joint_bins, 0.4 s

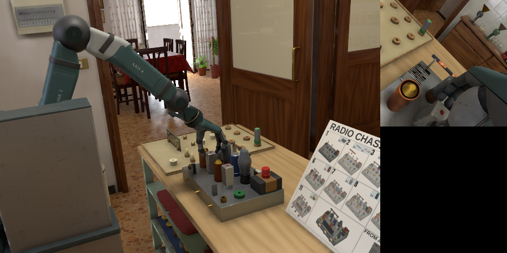R joints 89 14 122 8 -1, 86 -502 947, -1 1 -100, 4 -100 -1, 39, tips 16 20 125, 21 74 125, 4 74 125. Torso joints 582. Base. Camera -941 -57 1422, 89 -33 -32, -37 -93 -8

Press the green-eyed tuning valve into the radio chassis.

128 120 124 140 128 102 128 128 128 128 128 128 128 128 128 128 128 128 128
